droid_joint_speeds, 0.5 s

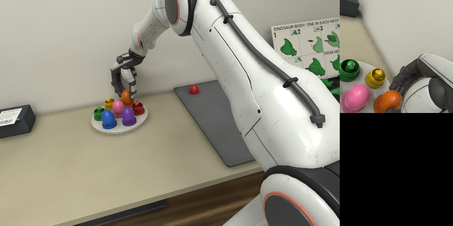R joints 14 55 60 19 41 -60, 865 -115 72, 0 0 -100, 97 26 0, 37, tips 21 36 176, 34 95 178, 9 94 178, -14 61 79, -31 59 72. Torso joints 494. Base. Camera 42 215 521, 70 -47 -55, -59 -81 -6

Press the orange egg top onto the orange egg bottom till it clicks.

[0.01, 0.02, -0.01, 0.02, -0.01, -0.02, 0.84, 0.000, 0.000, 0.000, 0.000, 0.000, 0.000, 0.000, 0.000, 0.000, 0.000, 0.000, 0.000, 0.000, 0.000, 0.000, 0.000, 0.000, 0.000, 0.000]
